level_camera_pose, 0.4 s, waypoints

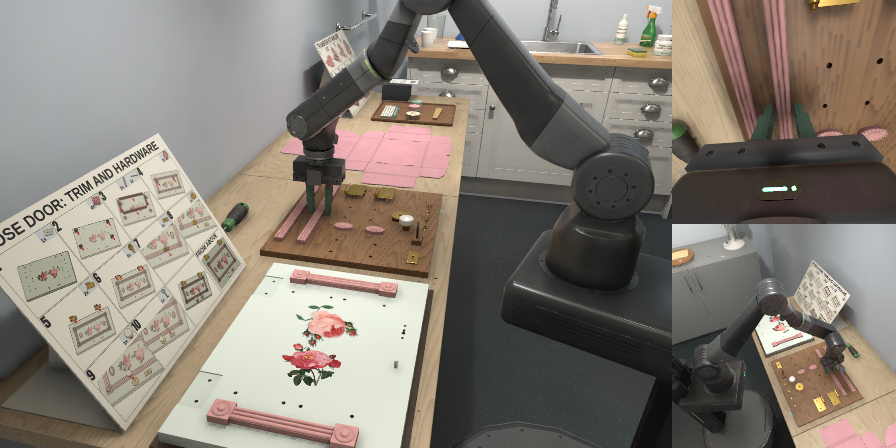R -36 530 1099, 0 100 0, 97 0 -24, 29. Base. Camera 545, 0 46 89, 100 0 0
R491633525500600500597500476029 B500500500

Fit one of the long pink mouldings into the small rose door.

R491633525500600500597500476000
